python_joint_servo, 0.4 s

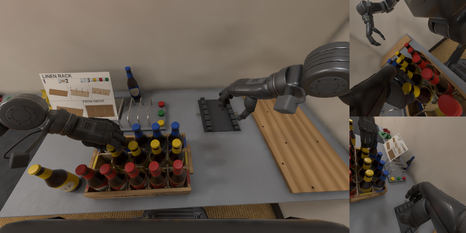R joints 91 71 -75 135 87 -64 23, 348 -178 1101, 3 3 -100, 71 70 4, 43, tips 15 18 125, 21 76 125, 3 76 125, -13 76 121, -27 79 109. L joints 66 85 -70 137 110 -55 -45, 265 209 1014, 6 -6 -100, -4 100 -6, 26, tips 15 -28 124, 21 -69 125, 3 -69 125, -13 -65 122, -28 -67 109. Torso joints 346. Base. Head 0 52. Camera 71 0 1431, 61 0 -79, 0 -100 0
right.servo_j([1.582, 1.247, -1.303, 2.362, 1.517, -1.120, 0.393])
right.gripper.move(0.043)
right.move_thumb(0.015, 0.018, 0.125)
right.move_index(0.021, 0.076, 0.125)
right.move_middle(0.003, 0.076, 0.125)
right.move_ring(-0.013, 0.076, 0.121)
right.move_little(-0.027, 0.079, 0.109)
left.servo_j([1.148, 1.484, -1.220, 2.383, 1.920, -0.963, -0.794])
left.gripper.move(0.026)
left.move_thumb(0.015, -0.028, 0.124)
left.move_index(0.021, -0.069, 0.125)
left.move_middle(0.003, -0.069, 0.125)
left.move_ring(-0.013, -0.065, 0.122)
left.move_little(-0.028, -0.067, 0.109)
torso.move(0.346)
base.move(0.000, 0.000, 0.000)
head.move(0.001, 0.900)

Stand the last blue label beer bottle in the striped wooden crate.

right.move_thumb(0.015, 0.018, 0.124)
right.move_index(0.021, 0.075, 0.125)
right.move_middle(0.004, 0.076, 0.125)
right.move_little(-0.027, 0.078, 0.109)
left.servo_j([1.148, 1.485, -1.219, 2.384, 1.921, -0.963, -0.794])
left.gripper.move(0.041)
left.move_thumb(0.015, -0.018, 0.124)
left.move_index(0.021, -0.074, 0.125)
left.move_middle(0.003, -0.075, 0.125)
left.move_ring(-0.013, -0.075, 0.122)
left.move_little(-0.028, -0.077, 0.109)
head.move(-0.002, 0.900)
